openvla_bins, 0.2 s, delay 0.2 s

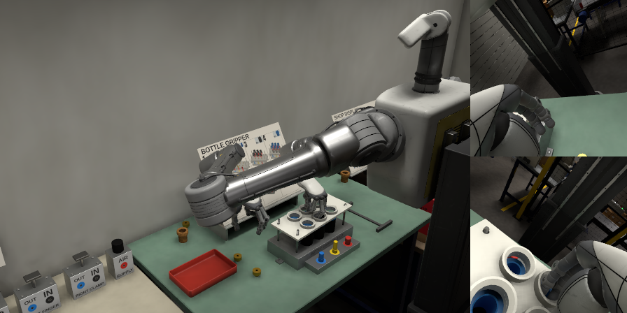R 285 204 1636, -2 91 41, 63 33 -70, 21, tips 15 28 134, 26 65 136, 7 65 136, -12 46 60. L 41 231 1455, 1 91 42, -99 -6 16, 54, tips 13 -16 134, 26 -86 135, 6 -86 135, -11 -44 71. Base. Camera 1016, -1 -91 -42

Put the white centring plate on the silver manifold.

129 128 128 128 128 128 14 128 128 128 128 128 128 128 128 128 128 128 128 128 128 128 128 128 128 134 128 128 128 128 128 128 128 128 128 128 128 128 128 128 128
